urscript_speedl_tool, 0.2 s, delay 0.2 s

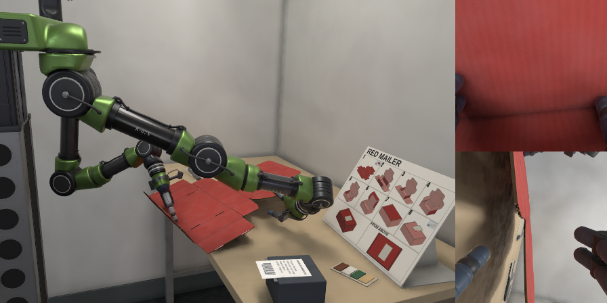R 146 465 1228, -66 10 75, -27 -96 -10, 85, tips 0 -51 146, 12 50 147, -12 51 147. L -193 548 1326, 29 95 11, 28 2 -96, 126, tips 0 75 145, 12 -74 147, -12 -74 147. Base. Camera 553, 0 24 97, 100 -2 0

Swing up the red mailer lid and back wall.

speedl(in_tool([-0.026, -0.007, 0.103, 0.00, 0.00, 0.00]), a=5) # right
rq_move(143) # right
set_thumb([0.000, 0.016, 0.000]) # right
set_index([0.000, -0.016, 0.000]) # right
set_middle([0.000, -0.009, -0.002]) # right
speedl(in_tool([0.000, 0.000, 0.000, 0.00, 0.00, 0.00]), a=5) # left
rq_move(0) # left
set_thumb([0.000, 0.000, 0.000]) # left
set_index([0.000, 0.000, 0.000]) # left
set_middle([0.000, 0.000, 0.000]) # left
set_base([0.000, 0.000, 0.00])
